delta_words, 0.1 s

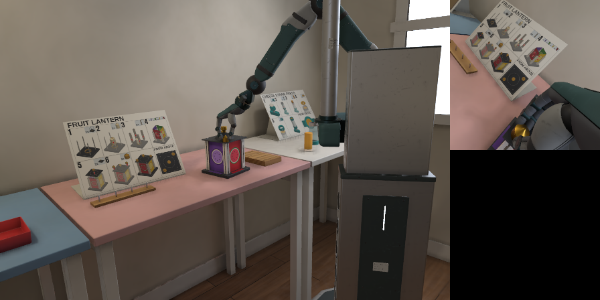R -12 270 1315, -10 98 -18, -86 0 51, 15, tips 10 31 124, 20 60 126, 4 62 125. Base. Camera 437, -1 24 97, 100 4 0

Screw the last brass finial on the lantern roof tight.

R right 2 up 1 away 3 tipnear 1 cw 2 close 15t512527489i499482493m501490497 B500500500
